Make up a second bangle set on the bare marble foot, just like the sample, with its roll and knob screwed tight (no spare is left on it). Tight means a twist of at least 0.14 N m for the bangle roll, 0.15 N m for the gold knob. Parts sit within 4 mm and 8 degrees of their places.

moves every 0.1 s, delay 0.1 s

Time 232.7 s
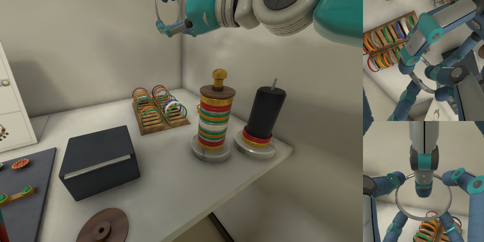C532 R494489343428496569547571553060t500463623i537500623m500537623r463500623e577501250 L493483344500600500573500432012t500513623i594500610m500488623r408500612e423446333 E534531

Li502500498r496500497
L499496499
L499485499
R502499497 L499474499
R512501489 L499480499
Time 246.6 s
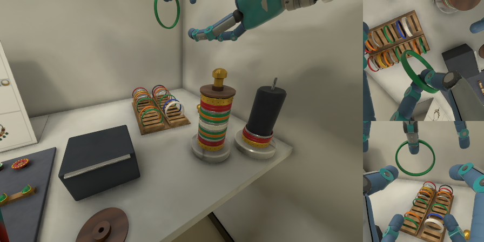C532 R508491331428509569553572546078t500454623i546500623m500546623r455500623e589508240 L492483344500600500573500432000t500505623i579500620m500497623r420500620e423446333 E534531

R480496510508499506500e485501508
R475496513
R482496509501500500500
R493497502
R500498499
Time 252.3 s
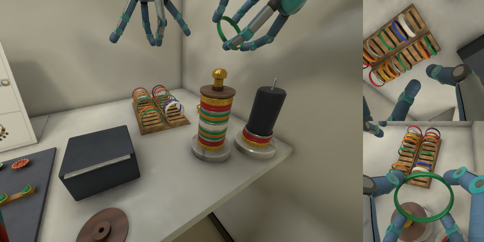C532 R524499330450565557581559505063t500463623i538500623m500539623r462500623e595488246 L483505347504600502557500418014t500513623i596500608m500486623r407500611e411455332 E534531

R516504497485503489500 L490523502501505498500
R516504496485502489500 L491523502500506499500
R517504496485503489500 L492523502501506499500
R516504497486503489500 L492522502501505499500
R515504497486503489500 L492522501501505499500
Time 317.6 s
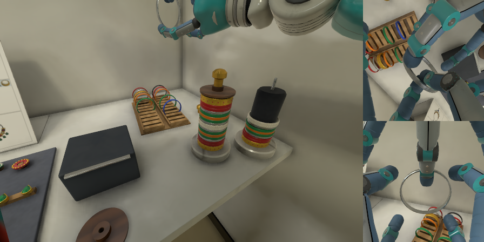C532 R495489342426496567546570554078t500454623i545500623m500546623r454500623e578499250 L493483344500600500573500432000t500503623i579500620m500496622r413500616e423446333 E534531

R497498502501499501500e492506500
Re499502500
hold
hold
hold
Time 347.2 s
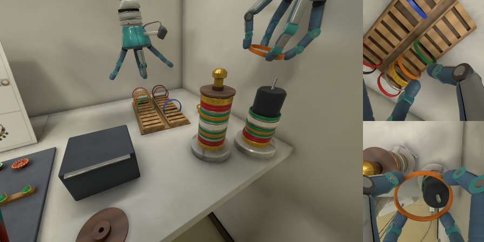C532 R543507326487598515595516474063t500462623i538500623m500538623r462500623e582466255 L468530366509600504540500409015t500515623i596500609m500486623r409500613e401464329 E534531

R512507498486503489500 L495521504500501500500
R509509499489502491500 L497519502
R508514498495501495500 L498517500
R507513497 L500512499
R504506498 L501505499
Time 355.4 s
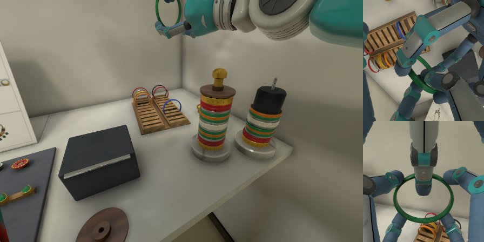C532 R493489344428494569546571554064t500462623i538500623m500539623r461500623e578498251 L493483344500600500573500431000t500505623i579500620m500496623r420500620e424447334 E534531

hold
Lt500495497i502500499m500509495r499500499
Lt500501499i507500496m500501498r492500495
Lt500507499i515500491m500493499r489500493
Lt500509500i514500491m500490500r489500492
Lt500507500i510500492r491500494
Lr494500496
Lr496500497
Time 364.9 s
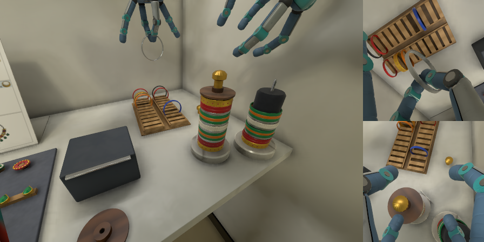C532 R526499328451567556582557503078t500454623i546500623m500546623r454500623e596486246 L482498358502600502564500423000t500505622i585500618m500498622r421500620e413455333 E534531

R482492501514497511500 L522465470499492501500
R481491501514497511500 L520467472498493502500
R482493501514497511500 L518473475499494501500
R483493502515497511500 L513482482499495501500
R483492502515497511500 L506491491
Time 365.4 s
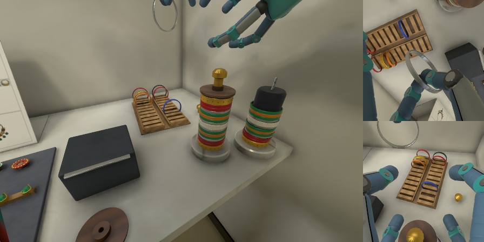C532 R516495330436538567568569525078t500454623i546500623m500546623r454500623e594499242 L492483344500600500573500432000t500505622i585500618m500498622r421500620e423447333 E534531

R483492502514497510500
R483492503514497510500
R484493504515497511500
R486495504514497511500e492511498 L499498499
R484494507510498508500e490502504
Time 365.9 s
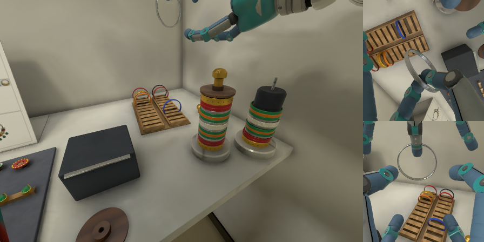C532 R507491332428506569551571548078t500454623i546500623m500546623r454500623e588509241 L493482344500600499573500432000t500505622i585500618m500498622r421500620e423447333 E534531

R477493513505499504500
R478494512
R488497505
R498498500
R501498499
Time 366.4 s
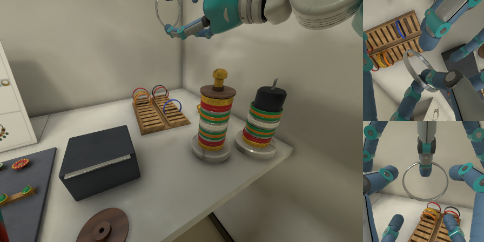C532 R500489336427500568548571551078t500454623i546500623m500546623r454500623e581508245 L493483344500600499573500432000t500505622i585500618m500498622r421500620e423447334 E534531

hold
R497498503501500500500
R492497508501501501500
R488496512501502501500
R486495514501502501500
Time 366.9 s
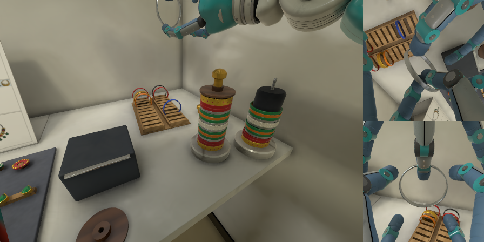C532 R498489339428499569548571551078t500454623i546500623m500546623r454500623e580507246 L493483344500600499573500432000t500505622i585500618m500498622r421500620e423447333 E534531

R489496511501502501500
hold
R499498500
hold
R499498499
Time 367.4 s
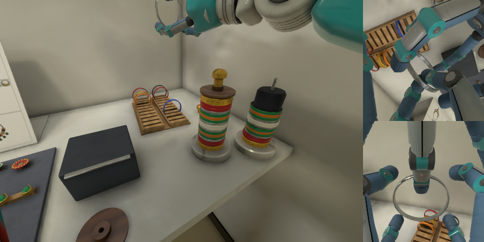C532 R494488343429497571549571551078t500454623i546500623m500546623r454500623e574506249 L493483344500600499573500432000t500505622i585500618m500498622r421500620e423447333 E534531

R498498499
R497498499500500499500
R497498499499500499500
hold
hold
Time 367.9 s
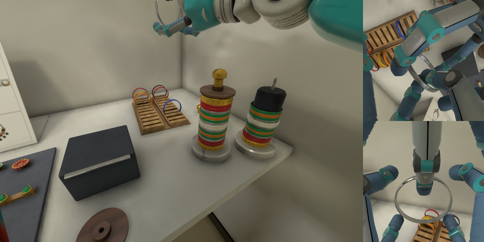C532 R493488343429499571549571551078t500454623i546500623m500546623r454500623e573507249 L493483344500600499573500432000t500505622i585500618m500498622r421500620e423447333 E534531

hold
Rt500508500i492500500m500492500r508500500
Rt500512500i488500500m500488500r512500500
Rt500511500i488500500m500488500r512500500
Rt500503499i495500499m500495499r505500499
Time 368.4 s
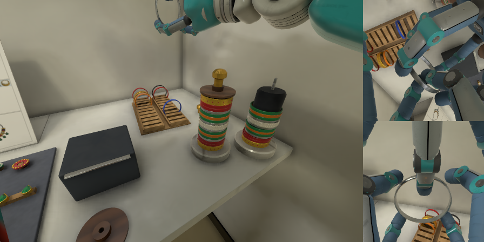C532 R493488343429499571549571551062t500463623i538500623m500538624r462500624e573507249 L493483344500600499573500432000t500505622i585500618m500497622r421500620e423447333 E534531

Rt500504499i494500498m500493498r506500498
hold
Ri495500499
Rm500494499
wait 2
Lt500496498i503500498m500505497r498500499
Lt500502499i507500495m500498499r492500495
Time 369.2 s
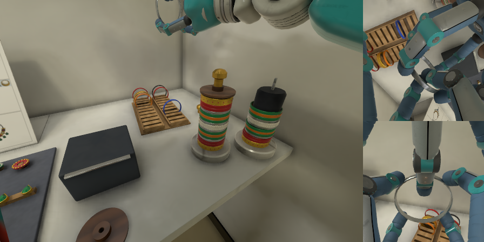C532 R493488343429499571549571551061t500463623i537500623m500538623r462500623e573507249 L493483344500600499573500432000t500506623i585500618m500497622r421500620e423447333 E534531

Lt500507500i506500496m500491500r485500490
Lt500509500i508500493m500489501r485500489
Lt500507501i507500494
hold
hold
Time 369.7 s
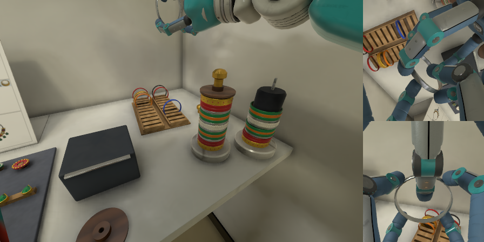C532 R493488343429499571549571551061t500463623i537500623m500538623r462500623e573507249 L493483344500600499573500432015t500515623i594500610m500487623r405500609e423447333 E534531

hold
L499491499
L499478499
R506500493 L500476498e502487496
R518503483 L500486499e501491497
R526505478499500499500 L499499502500501500500e498496498
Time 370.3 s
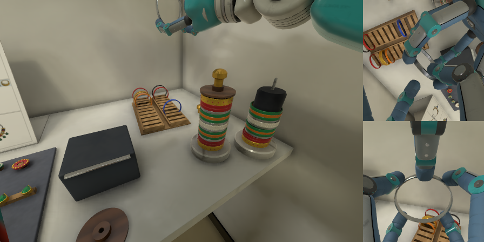C532 R496489341429499571549571550061t500463623i537500623m500538623r462500623e576510246 L493476344500600499573500432017t500515623i596500609m500485623r404500608e424443332 E534531

R527505479496501497500 L497508508500502500500e496500499
R524505484492501494500 L495513514500503500500e496504501
R519504489488502491500 L494516517500504501500
R516502493486503490500 L495518518500504501500
R515503496485503489500 L494520520499504501500
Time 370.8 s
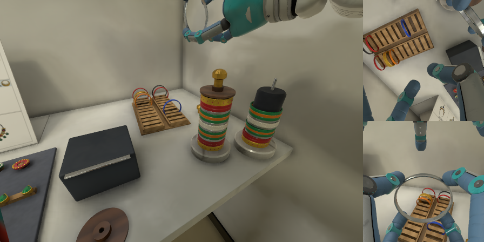C532 R509493332432516572558572539061t500463623i537500623m500538623r462500623e586510241 L491483350499600499569500428017t500515623i596500609m500485623r404500608e423446333 E534531

R515503496485502489500e514475507 L493522522499505501500
R516503495486502489500e514473507 L493523523500505501500
R516504495486503489500 L493523523500505501500
R516504496485503489500 L493522523500505500500
R517504497485503490500 L492522523500505500500
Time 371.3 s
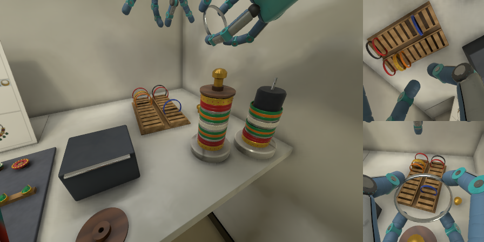C532 R518497330443549566574565516061t500463623i537500623m500538623r463500623e592497244 L487496363497600498562500422017t500515623i596500609m500485623r404500608e423453335 E534531

R517503497485502490500 L492521521500505501500
R517503498485502489500 L492521521500505501500
R516504498486503489500 L493520523499505501500
R516505498486503489500 L493520524499505501500
R517505497485503489500 L494522523500505501500
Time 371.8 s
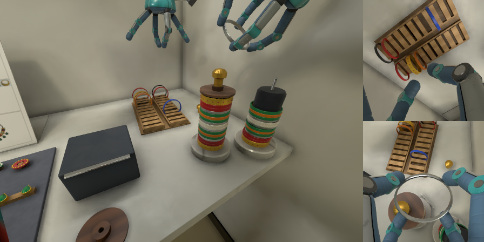C532 R528501329458575551586551495061t500463623i537500623m500538623r463500623e592484249 L483508376495600496555500416017t500515623i596500609m500485623r404500608e427459337 E534531

R517504497485503489500 L493522522500505501500
R516504497485502489500 L493521522500505501500
R516505496485502489500 L494521523500505501500
R516505496486503489500 L494522522500505501500
R516505496486503489500 L494523520500505501500
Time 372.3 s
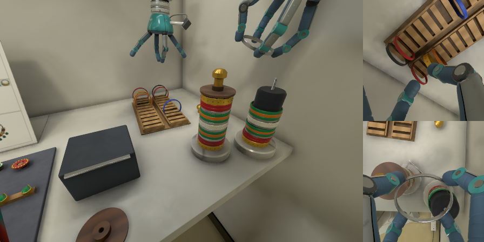C532 R538505327478593528594528479061t500463623i537500623m500538623r463500623e586474253 L480521389493600496546500411017t500515623i596500609m500485623r404500608e435466338 E534531

R515505496485503489500 L494523517500505501500
R514505498486503490500 L495523514500504501500
R511507499486503490500 L497524511
R509511499489502492500 L498523507
R508516498495501495500i495499499r505499499 L498521504
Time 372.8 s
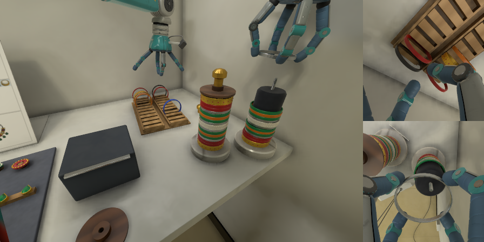C532 R546509325497600502595503470061t500463623i537500623m500538623r463500623e573468258 L477535397491599496540500408017t500515623i596500609m500485623r404500608e445475338 E534531

R507515498 L498515501
hold
R500500499
hold
hold
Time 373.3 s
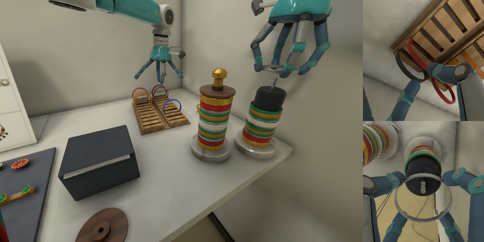C532 R549514325500600500595500469061t500463623i537500623m500538623r463500623e574470258 L477541398491599496540500408017t500515623i596500609m500485623r404500608e446477337 E534531

R500509499t500504499i495499499r505499499 L500499499t500498499m500503499
R499519499i495499500r505499500 Lt500494498i498500502m500508497r501500501
R499522498i495499500r505499500 Lt500499499i499500500m500502499r499500500
R499519498i495499499r505499499e503508498 Lt500497499i498500501m500505498r501500501
R499518499i495499499r505499499 Lt500501501i501500499m500499501r500500501
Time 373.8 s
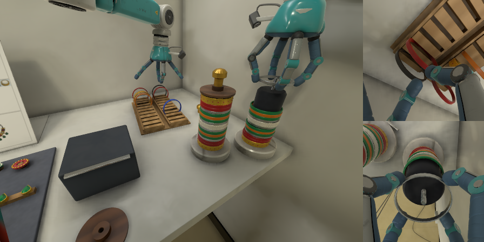C532 R549522325500600500595500469061t500463623i537500623m500538623r462500623e575475257 L477541398491599496540500409009t500512622i595500610m500489621r404500608e446477337 E534531

R500517499i495499499r505499499 Lt500497499i501500499m500504498r504500503
R499520499i495499499r505499499 Lt500497499i499500501m500504498r505500504
R499520499i495499499r505499499 L500500499t500502501i503500497m500496502r499500499
R499512498i495499499r505499499 L499507498t500503502i503500497
Ri495499499m499495499r505499499 L498514498m500495503
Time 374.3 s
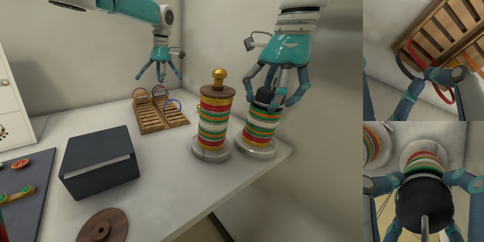C532 R548533325500600500595500469061t500463623i537500623m500538623r463500623e574480257 L477541398491599496540500409005t500510621i592500612m500492620r407500611e446477337 E534531

Ri495499499r505499499 L498515498i503500497
R500500499i495499499r505499499 L499511499
Ri495499499r505499499 L499505499
Ri495499499r505499499
Ri495499500r505499500
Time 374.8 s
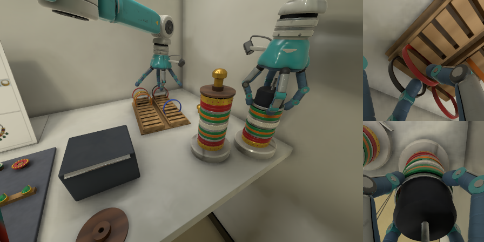C532 R549533325500600500595500469061t500463623i537500622m500538623r463500623e574481257 L477548397491599496540500409012t500513623i592500612m500488623r404500609e447481337 E534531

Ri495499500r505499500 Lm500499500
Ri496499500m500496500r504499500 Lt500495500i504500496m500504500
Rt500501500i499500500m500499500r501500500 Lm500505500
Rt500499500i501500500m500501500r499500500 Lt500495500
Rt500498500i502500500m500502500r498500500 Lt500495500m500505500
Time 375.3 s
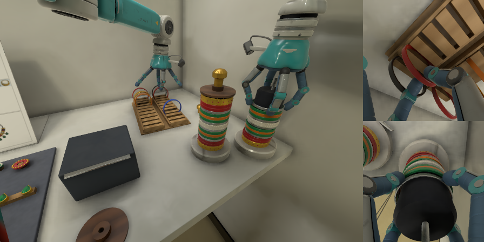C532 R549533325500600500595500469062t500463623i538500623m500538623r462500623e575481257 L476548398491599496540500409005t500509623i592500612m500490623r404500609e447481337 E534531

Rt500497500i503500500m500503500r497500500 L500499499t500497498m500504498
Rt500495500i504500500m500504500r495500500 Lt500495496i502500498m500509495r503500502
Rt500492500i508500500m500506500r493500500 Lt500495496i499500501m500509494r505500504
Rt500494500 Lt500495498i498500502m500508496r505500504
R499498499i504500501 Li497500502r505500504
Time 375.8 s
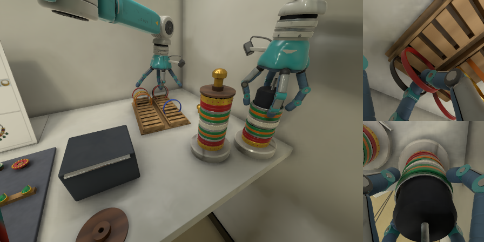C532 R549534324500600500595500469076t500455623i545500623m500544623r456500624e574481257 L476548397491599496540500409000t500505621i590500614m500496621r408500612e447481337 E534531

Rm500502500 Lt500500502i506500495m500499502r496500497
R499495499 Lt500501501m500498501
R500482500i499500500 Lt500497498i504500497m500505497r497500498
R500467500 Lt500494497i498500501m500509496r505500504
R499456500 Li495500504m500508496r505500504
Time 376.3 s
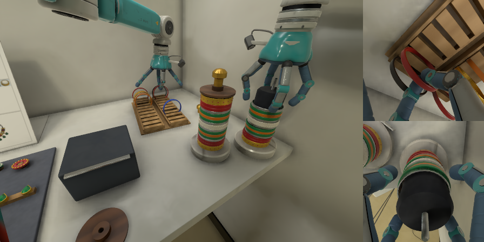C532 R549527325500600500595500469079t500454623i546500623m500546623r454500623e575477257 L476548397491599496540500409000t500505622i594500611m500496622r406500611e447481337 E534531

R497453501501499501500 L499496499i495500504r505500504
R492459501504499503500 L500488500i495500504r505500504
R488468500507499505500 L500478500i494500504m500507496r506500504
R487478499510498508500 L500466498i496500503
R487486499513497510500e524505492 L500457496i497500502
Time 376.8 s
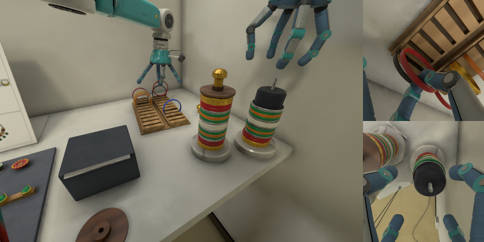C532 R544507326492599510595510472079t500454623i546500623m500546623r454500623e579470256 L477539397491600496540500408000t500504623i586500617m500496622r415500617e445476338 E534531

R486490499514497511500 L503456486500497499500i498500501r503500502
R486492500514497511500 L508458474500494499500i499500500r504500502
R485493501514497510500 L509461465501493498500i499500501
R484493502515497511500 L510464462501492498500i497500501
R484492501515497511500 L510465461501492498500i497500501r502500501
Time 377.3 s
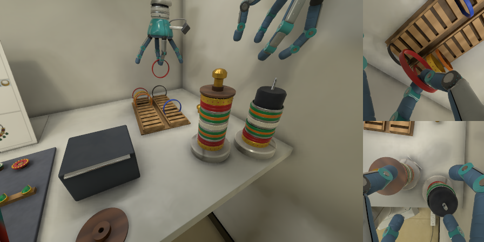C532 R536504327474591533593533482079t500454623i546500623m500546623r454500623e588475252 L480520386493600497548501412000t500505623i585500618m500496622r420500620e432466338 E534531

R485492501514497511500 L512465460500492498500i499500500
R484492502514497511500 L512465459500492499500i498500501e488480495
R483492502514497511500 L512466459501492499500
R483492501514497510500 L510466459501492498500
R483492501515497510500 L508467460500491498500
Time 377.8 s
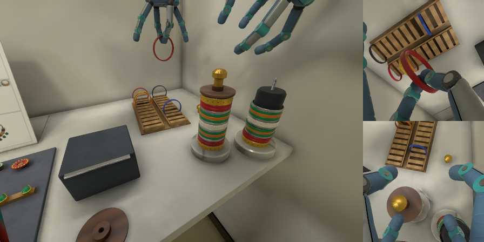C532 R527499328454572553584554499079t500454623i546500623m500546623r454500623e593486247 L487501364496600499561501421000t500505623i580500620m500496622r421500620e423455335 E534531

R483492502515497511500 L507467464500491498500
R484492502514497511500 L508468468501493499500
R484493501514497511500e498521493 L508470472500494499500
R483494501514496511500 L508475476500494499500
R483493501514496511500 L505485485
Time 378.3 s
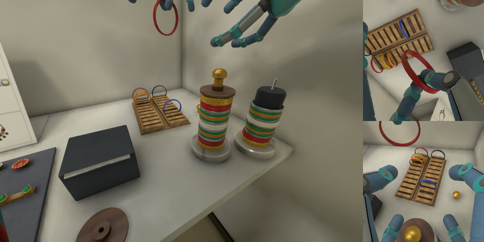C532 R517495330437541566569568523079t500454623i546500623m500546623r454500623e592501243 L492484345500600500573500431000t500505623i580500620m500496622r421500620e422446333 E534531

R483491501515497511500
R484492502515497510500
R484494503514497510500
R485495503514497511500
R485495505513498510500
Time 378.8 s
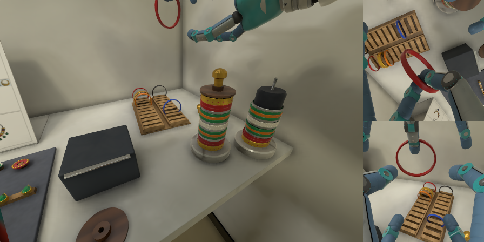C532 R508491332428509569553571546079t500454623i546500623m500546623r454500623e586512240 L492483344499600500573500432000t500504623i580500620m500496622r421500620e423445333 E534531

R481495510508499506500e486499508
R476495514
R483496510
R493498503 L499498499
hold
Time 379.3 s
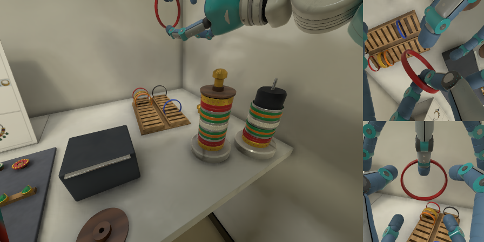C532 R500490337427500569548571552079t500454623i546500623m500546623r454500623e579511244 L492483344500600500573500432000t500505623i580500620m500496622r421500620e423445333 E534531

hold
R492497505
R486496511501500501500
R483496513502501502500
R485496512502501502500
